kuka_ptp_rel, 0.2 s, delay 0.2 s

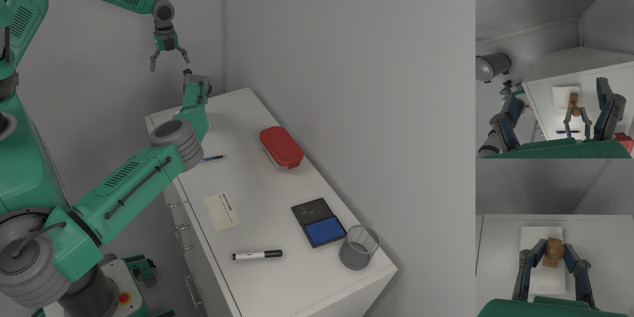R joints 93 -16 68 46 -63 -38 -13, 613 233 893, 24 57 -79, 92 -38 0, 28. L joints 134 21 14 79 -29 -59 -89, 595 380 978, 0 0 -100, 99 -15 0, 116. Torso joints 281. Base. Camera 161 -704 1709, 38 56 -73, 83 -56 1

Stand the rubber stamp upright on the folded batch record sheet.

R: PTP_REL {A1 -0.33, A2 -0.14, A3 -0.10, A4 -0.33, A5 0.04, A6 0.12, A7 -0.25}
R: GRIP(18.3)
